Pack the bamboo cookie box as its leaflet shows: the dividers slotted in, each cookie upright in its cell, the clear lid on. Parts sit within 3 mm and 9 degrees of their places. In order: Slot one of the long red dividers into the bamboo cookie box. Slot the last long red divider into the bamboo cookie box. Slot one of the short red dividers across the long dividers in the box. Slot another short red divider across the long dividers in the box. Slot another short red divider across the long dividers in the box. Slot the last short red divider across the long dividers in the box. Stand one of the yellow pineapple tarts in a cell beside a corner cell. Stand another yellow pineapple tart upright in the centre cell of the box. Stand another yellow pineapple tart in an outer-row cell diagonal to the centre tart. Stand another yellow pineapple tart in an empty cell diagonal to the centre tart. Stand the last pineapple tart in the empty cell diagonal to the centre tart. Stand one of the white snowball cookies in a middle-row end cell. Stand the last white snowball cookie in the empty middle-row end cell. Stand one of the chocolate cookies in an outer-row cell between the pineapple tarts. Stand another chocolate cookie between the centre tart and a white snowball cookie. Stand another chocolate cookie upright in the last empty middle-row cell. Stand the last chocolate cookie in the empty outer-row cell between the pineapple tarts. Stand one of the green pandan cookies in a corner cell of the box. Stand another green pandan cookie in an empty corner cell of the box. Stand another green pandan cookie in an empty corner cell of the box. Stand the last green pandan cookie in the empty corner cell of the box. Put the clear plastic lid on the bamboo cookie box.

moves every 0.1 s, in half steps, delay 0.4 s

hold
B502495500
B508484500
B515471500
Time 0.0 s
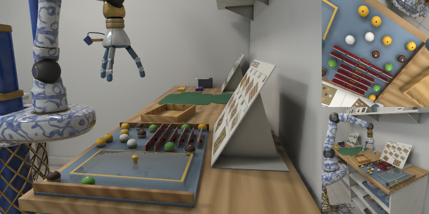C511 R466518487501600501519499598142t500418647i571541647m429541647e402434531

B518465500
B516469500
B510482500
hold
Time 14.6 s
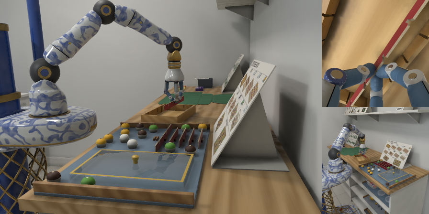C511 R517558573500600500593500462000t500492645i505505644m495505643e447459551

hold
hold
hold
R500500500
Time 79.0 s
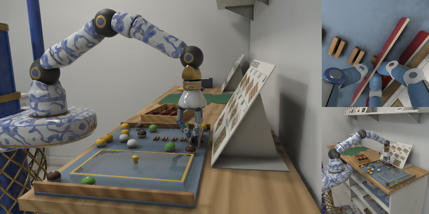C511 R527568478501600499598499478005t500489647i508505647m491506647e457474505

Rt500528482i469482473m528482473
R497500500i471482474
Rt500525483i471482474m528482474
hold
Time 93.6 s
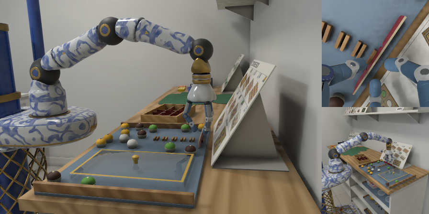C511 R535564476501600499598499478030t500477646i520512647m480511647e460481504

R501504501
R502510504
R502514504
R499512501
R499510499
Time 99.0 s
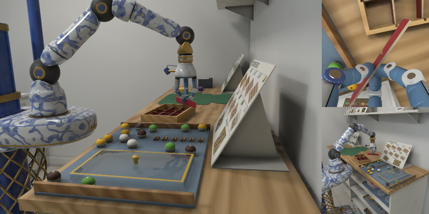C511 R526548540502600500587498549000t500490646i505503644m493503644e449458530

R489498587500464500500t500522486i490483489m508488492
R487498588500462500500
R487498588500462500500
R486502587501464499500
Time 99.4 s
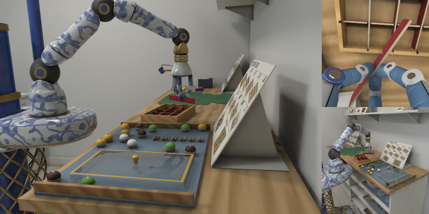C511 R523549558502600500571499570000t500490645i505503644m493503644e449458536

R487508586503468500500
R490516574500478500500
R489526563500486500500
R491528549
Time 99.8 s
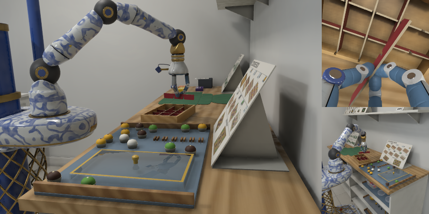C511 R520549577502600500549499587000t500490646i505503644m493503644e450460543

R493524534i491483490m507487493
R497516521
R498512514
hold
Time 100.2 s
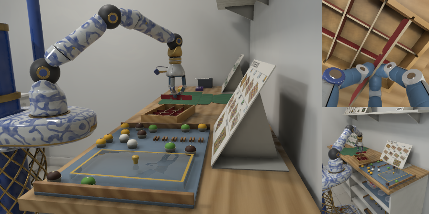C511 R517553591501600501539499592000t500490646i505503644m493503644e452464550

R500500503500498500500
hold
R500500500
hold
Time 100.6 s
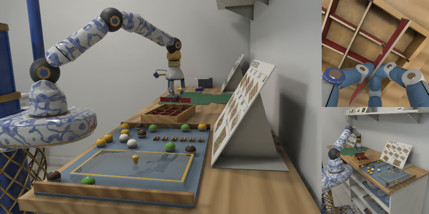C511 R517556594501600501539499592000t500490646i505503644m493503644e453466552

R500502500
R500506503
R502514504
R502518504
R500514503
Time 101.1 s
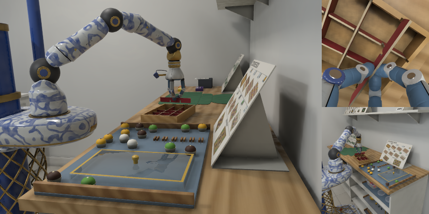C511 R517556594501600501538499592000t500490646i505503644m493503644e453466552

R500508500
R500504500
hold
hold
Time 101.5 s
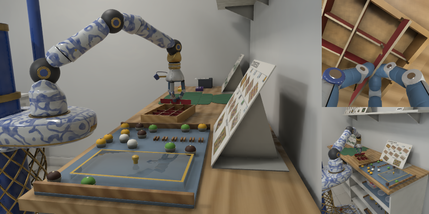C511 R517559595501600501538499592000t500490646i505503644m493503644e454468553

hold
R500500500500498500500
R497502500
R497504500
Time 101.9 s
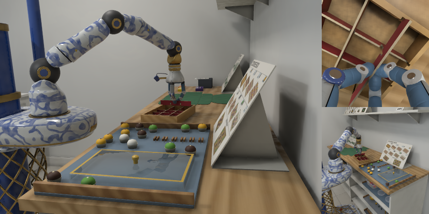C511 R517560595501600501538499592000t500490646i505503644m493503644e454468553

hold
R500502500
R500502500
R499504499
R500506500
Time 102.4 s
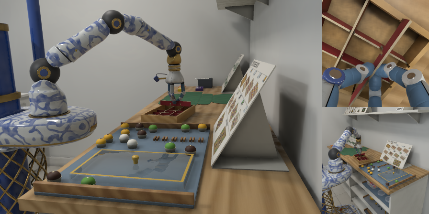C511 R517561595501600501537499593000t500490646i505503644m493503644e454468553

R500504500
R500504500t500522485i491484490m506486493
hold
hold
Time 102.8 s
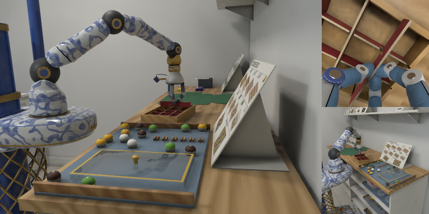C511 R517562595501600501537499593000t500490646i505503644m493503644e454468553

hold
R500502500
R500504500
R500508500
R500508500
R500508500
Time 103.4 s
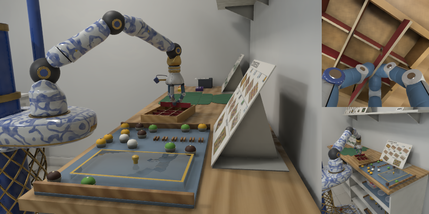C511 R517562595501600501537499593000t500490645i505503644m493503644e454469553

R500508500
R500510500
R500510500
R499508499
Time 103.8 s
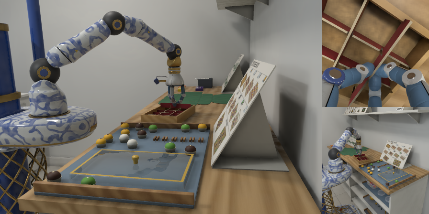C511 R517564595501600501537499593000t500490645i505503644m493503644e455469553

R499508499
R500508500
R500510500
R500508500
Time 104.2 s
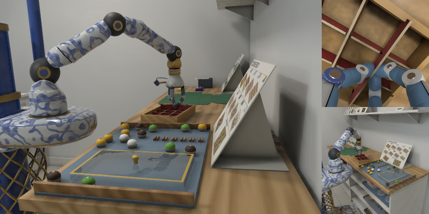C511 R517566595501600501537499593000t500490645i505503644m493503644e455470554

R501506499
R501506499
R500506500
R499506499
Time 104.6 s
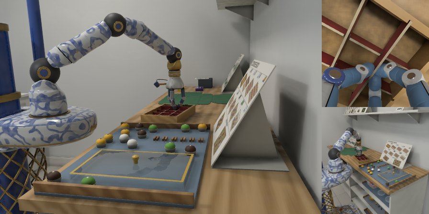C511 R517568595501600501537499593000t500490645i505503644m493503644e456471554

R497504500
hold
R500500500
hold
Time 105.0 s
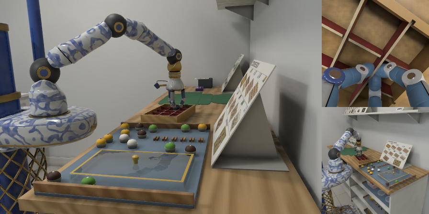C511 R517569595501600501537499593000t500490645i505503644m493503644e456472554

hold
R500500500
Rt500512494i495493496m504494497
R500498500t500501500i499500500m501500500
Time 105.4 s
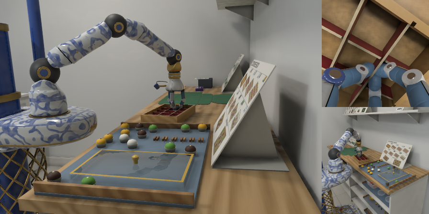C511 R517570595501600501537499593000t500490645i505503644m493503644e456472554

Rt500499500i501500500m499500500
Rt500499500i502500500m498500500
Rt500499499i502500499m498500499
Rt500499499i502501500
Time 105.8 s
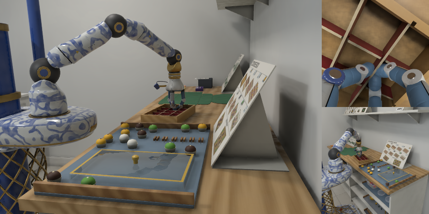C511 R517570595501600501537499593001t500490646i505504645m493504644e456472554

Rt500499499i502501500m498500500
Rt500499499
R500498500i502500500
R499494501i502500500
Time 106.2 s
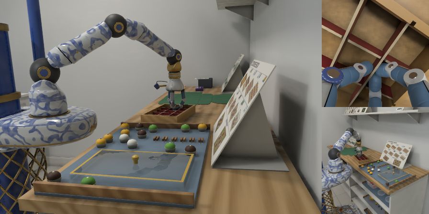C511 R517570595501600501537499593005t500487646i507505644m491505644e456472554

R499488501t500501500i502500500
R499484501
R500480500t500500501i502501501
R500476500t500499501i503502501m499502501
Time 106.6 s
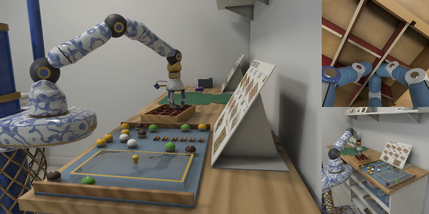C511 R517569595501600501537499593007t500486645i508505644m490505644e456471554

R500472500t500498501i503502502m498502502
R500472500i503502502m497503502
R500478500i502501501
R500488500
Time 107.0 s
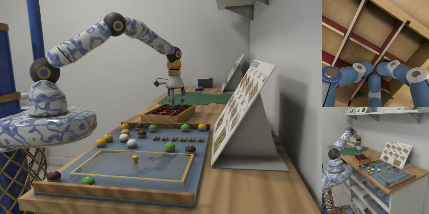C511 R517565596502600501537499593009t500486646i510506645m489505644e455470554

Rt500499500
hold
hold
R498492493t500494500i506503500m495503500
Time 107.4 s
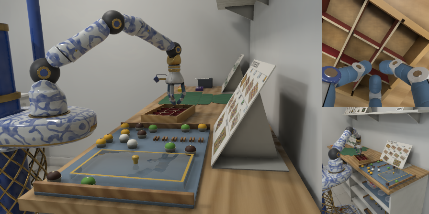C511 R517561596502600501537499593014t500485646i513508646m487507646e454468553

R495486488t500489500i510506500m490506500
R490476478t500487500i512507500m489507500
R483470468500502500500i508505500
R476464452500506500500
R470466438500508500500
R464478427499514501500
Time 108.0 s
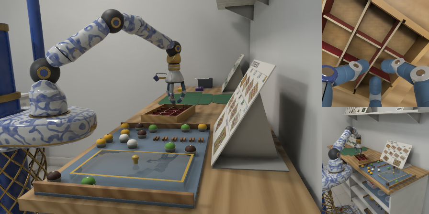C511 R516559594502600501537499593029t500477646i519511646m481511646e452465551

R461490421499518501500
R459496420499522501500
R459498420499522501500
R458498421499522501500
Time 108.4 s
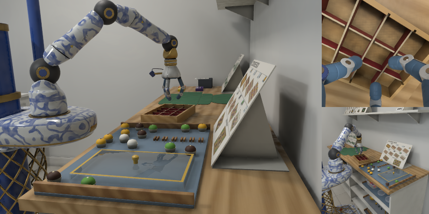C511 R511552583502600501541498591042t500470646i525515646m475515646e445455544

R458498421499522501500
R458500419500522500500
R456500417501522501500
R458500416500522503500
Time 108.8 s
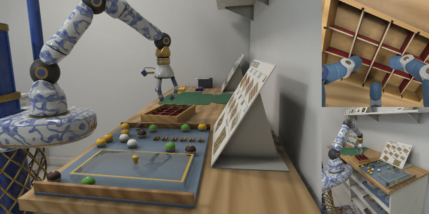C511 R502551567502600500555498584043t500470646i525515646m475515646e436447537

R459498417499522501500
R462500417499522501500
R460500418499522501500
R462502417499524501500
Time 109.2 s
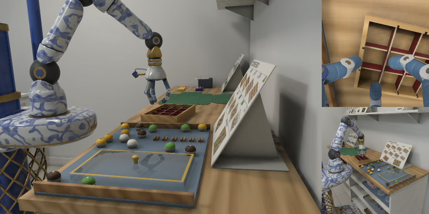C511 R493552549503600501568498574043t500470646i525515646m475515646e428441531

R459500414499524501500
R458500416500522500500
R458500416500522500500
R458500416499522501500
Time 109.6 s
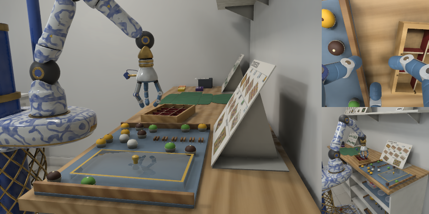C511 R485552532502600500579498562043t500470646i525515646m475515646e420437526

R460504416499522501500
R465520425499518501500
R471534439499514501500
R480542460
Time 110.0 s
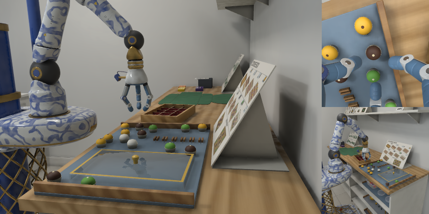C511 R476552514502600500588498548043t500470646i525515646m475515646e414435523

R488542478500504500500
R494532489
R497520494
R499510499
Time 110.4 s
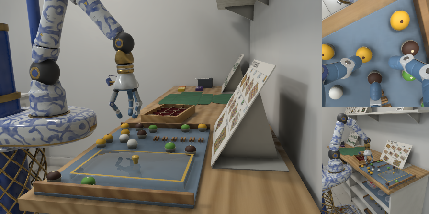C511 R470557500502600500593499537043t500470646i525515646m475515646e416436518

hold
hold
hold
R500502500
